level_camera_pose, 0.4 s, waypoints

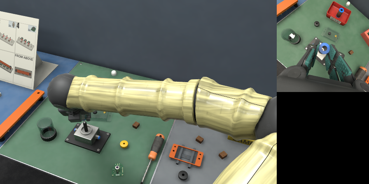R -190 643 591, -5 87 50, 100 1 9, 27. Camera 1613, -1 68 73, 100 1 0
R452661398495587550600501509027

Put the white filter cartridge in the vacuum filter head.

R453663398495587550600501509000
